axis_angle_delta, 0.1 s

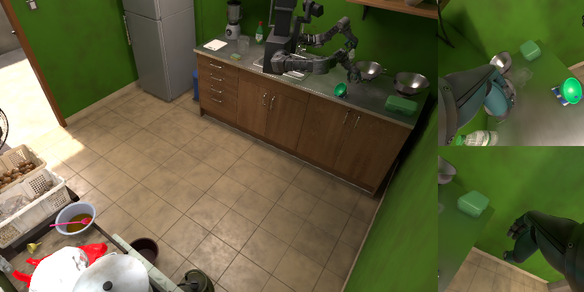R 576 -111 451, 20 -11 -97, 89 -39 23, 35, tips 15 22 124, 24 72 125, 7 72 125, -10 40 66. L 524 226 528, 0 1 -100, -99 14 0, 0, tips 21 -44 80, 18 -45 124, 7 -43 74, -10 -40 66. Base. Camera 246 -2195 1575, -23 69 -69, 95 32 0

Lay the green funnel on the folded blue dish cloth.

done
